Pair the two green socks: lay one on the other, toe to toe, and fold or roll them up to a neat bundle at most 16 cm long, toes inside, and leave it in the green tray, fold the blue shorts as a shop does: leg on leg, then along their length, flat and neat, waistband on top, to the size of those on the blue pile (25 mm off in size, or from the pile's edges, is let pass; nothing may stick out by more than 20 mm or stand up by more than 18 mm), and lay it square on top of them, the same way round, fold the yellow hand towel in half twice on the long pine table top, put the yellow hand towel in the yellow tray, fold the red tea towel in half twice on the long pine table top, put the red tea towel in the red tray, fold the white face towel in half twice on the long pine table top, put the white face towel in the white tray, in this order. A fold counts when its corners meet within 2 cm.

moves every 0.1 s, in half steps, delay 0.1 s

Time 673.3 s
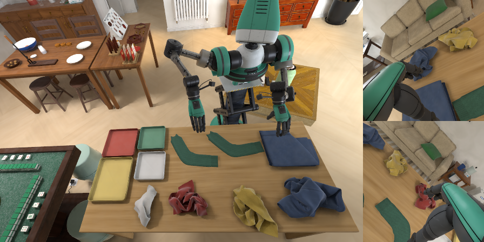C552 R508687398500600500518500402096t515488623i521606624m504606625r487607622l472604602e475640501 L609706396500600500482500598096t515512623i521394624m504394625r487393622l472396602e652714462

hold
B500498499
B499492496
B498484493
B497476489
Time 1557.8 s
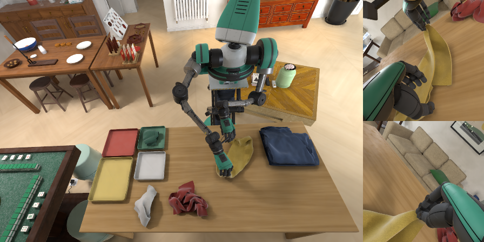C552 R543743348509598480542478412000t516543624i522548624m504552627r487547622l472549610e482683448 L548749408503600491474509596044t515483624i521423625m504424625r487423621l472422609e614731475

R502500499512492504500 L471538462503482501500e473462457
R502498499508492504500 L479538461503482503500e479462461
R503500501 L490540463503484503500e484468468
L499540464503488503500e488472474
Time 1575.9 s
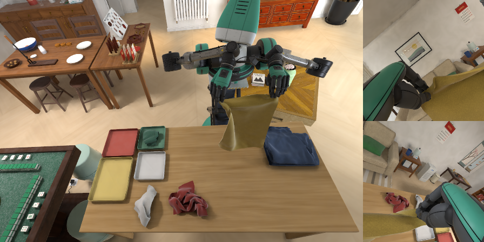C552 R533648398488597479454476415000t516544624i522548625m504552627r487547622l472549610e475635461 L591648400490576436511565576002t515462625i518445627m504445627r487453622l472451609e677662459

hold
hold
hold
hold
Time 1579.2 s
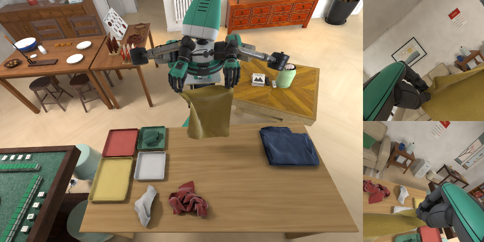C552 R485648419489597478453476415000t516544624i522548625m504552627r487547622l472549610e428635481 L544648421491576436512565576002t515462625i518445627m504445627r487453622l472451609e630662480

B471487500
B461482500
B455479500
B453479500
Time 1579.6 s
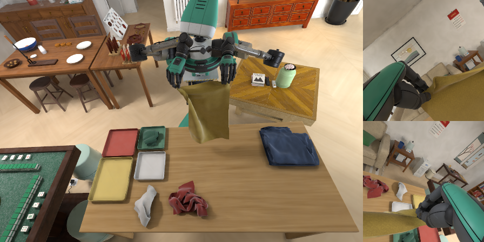C552 R481648432488597479454476415000t516544624i522548625m504552627r487547622l472549610e424635492 L539649434490577436512564576002t515462625i518445627m504445627r487453622l472451609e625662491

B456481500
B463484500
B474488500
B487494500
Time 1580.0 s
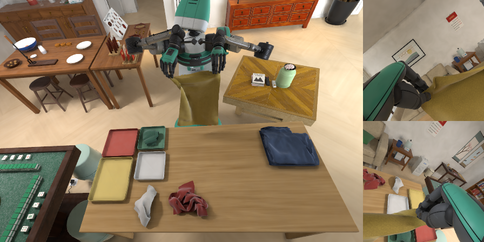C552 R473648451488597478454475415000t516544624i522548625m504552627r487547622l472549610e415635511 L531648453490576436512565575002t515462625i518445627m504445627r487453622l472451609e617662509

R501502491
hold
hold
hold
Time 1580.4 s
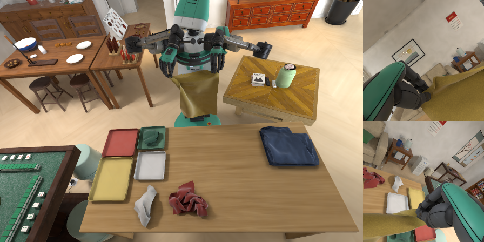C552 R472649451488597479454476415000t516544624i522548625m504552627r487547622l472549610e414635514 L530649453490577436511564576002t515462625i518445627m504445627r487453622l472451609e616662513

hold
hold
hold
hold
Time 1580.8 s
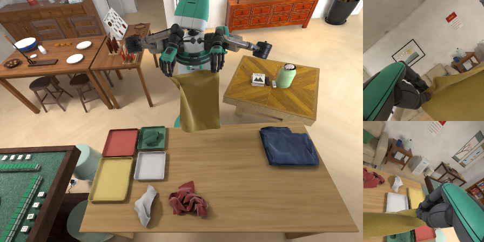C552 R472648452488597478454475415000t516544624i522548625m504552627r487547622l472549610e414635514 L530648454490576436512565575002t515462625i518445627m504445627r487453622l472451609e616662513

hold
hold
hold
R498498507498500501500 L500498506
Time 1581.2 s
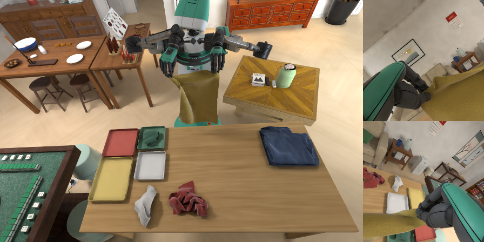C552 R472648451488597479454476415000t516544624i522548625m504552627r487547622l472549610e414635514 L530649453490576436512564576002t515462625i518445627m504445627r487453622l472451609e616662513

R499500513496498501500e492490512 L500500511502500499500
R498502522494498502500e485482523 L503500518506500500500
R497502533493496505500e481480530 L502502529508500499500
R496508540491496505500e478484534 L503506535510500498500
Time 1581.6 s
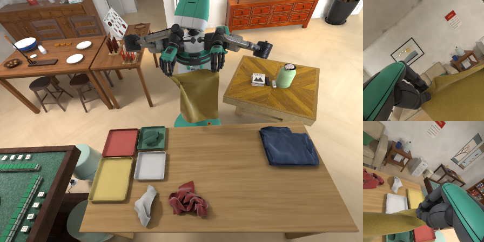C552 R472649455487596475455472415000t516544624i522548625m504552627r487547622l472549610e412633516 L531649456490578438512562577002t515462625i518445627m504445627r487453622l472451609e616662513

R493510543491496503500e477486536 L503508537512500498500
R494512536494496502500e480488531 L504510528514500497500
R495518526497496503500e484494521 L501514521514500497500
R497522514e490500508 L502516512512500498500
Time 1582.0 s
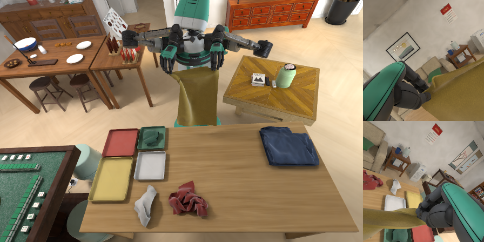C552 R471651463486594469459466415000t516544624i522548625m504552627r487547622l472549610e408630523 L531651463492583445513555582002t515462625i518445627m504445627r487453622l472451609e616661513

R500524504502500499500e494504500 L502522506512500498500
R501528502 L501528502515500499500
R501534502506500498500 L500534500515500499500
R500540500507500497500 L500538500512500498500
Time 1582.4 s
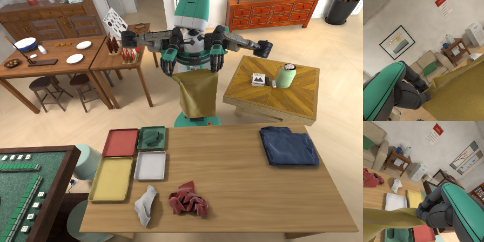C552 R471657464486594470459467415000t516544624i522548625m504552627r487547622l472549610e406631524 L531656465492588453513547587002t515462625i518445627m504445627r487453622l472451609e616661513

R498542501507500497500 L502540499512500498500
R498540501507500495500 L502538499510500498500
R500532500507500495500 L500534500508500499500
R500524500507500497500 L500524500506500498500
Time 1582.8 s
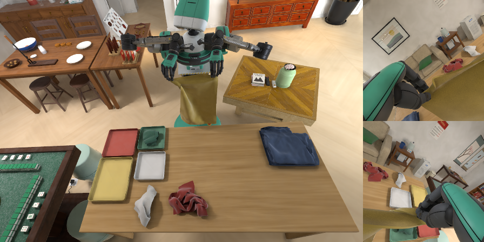C552 R471666464489596475458473413000t516544624i522548625m504552627r487547622l472549610e405634523 L531665465494592461514540591002t515462625i518445627m504445627r487453622l472451609e617664514

R500514500 L500514500504500499500
R500506500 L500506500
hold
R499500503
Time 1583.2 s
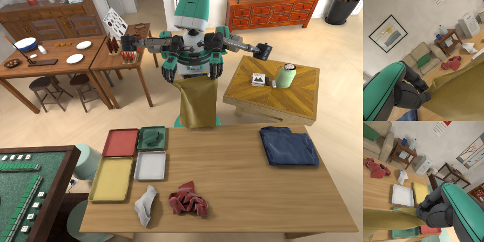C552 R471668464489597478458475413000t516544624i522548625m504552627r487547622l472549610e405636522 L531668465494593463514538592002t515462625i518445627m504445627r487453622l472451609e617665514

hold
hold
hold
hold
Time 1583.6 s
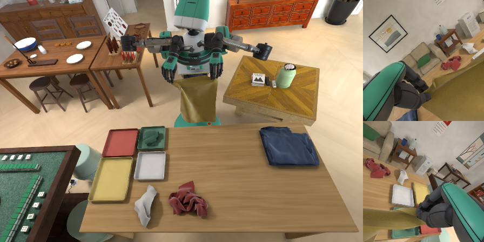C552 R471669464489597478458475413000t516544624i522548625m504552627r487547622l472549610e404636522 L531668465494593463514538592002t515462625i518445627m504445627r487453622l472451609e617665514

hold
hold
hold
hold
